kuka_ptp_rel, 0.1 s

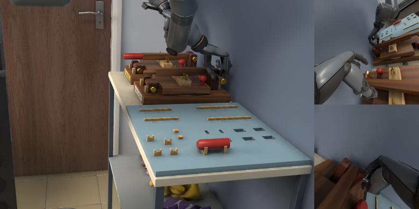R joints 69 38 -104 84 16 -58 116, 671 -85 904, 23 -5 -97, 95 -19 24, 16, tips 16 30 123, 25 63 125, 6 63 124, -13 42 58. L joints 51 59 -53 73 119 -52 -63, 652 235 979, 8 -19 -98, -38 90 -21, 56, tips 17 3 124, 28 -95 125, 6 -44 75, -13 -41 66. Torso joints 766. Base. Camera -91 -1167 1246, 41 85 -34, 91 -41 6

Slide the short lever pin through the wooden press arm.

R: GRIP(17.4)
R: SET_index({index_x -0.5, index_y -1.3, index_z 0.1})
R: SET_ring({ring_x 0.1, ring_y 0.1, ring_z 2.6})
L: GRIP(55.8)
